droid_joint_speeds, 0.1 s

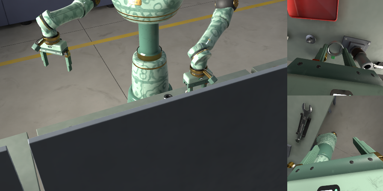R joints 8 1 5 91 42 -122 37, 379 -276 1091, 0 0 -100, 0 -100 0, 110. L joints -12 22 -10 91 46 -90 80, 255 316 989, -1 0 -100, 69 -72 0, 49. Torso joints 708. Base. Camera 1418 590 1927, -72 -32 -62, -38 92 -4

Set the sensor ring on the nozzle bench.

[0.00, 0.00, 0.00, 0.00, 0.00, 0.00, 0.00, 0.00, 0.28, -0.09, -0.17, -1.13, -0.29, 1.03, -0.62, 0.66, 0.000, 0.000, 0.000, 0.00]
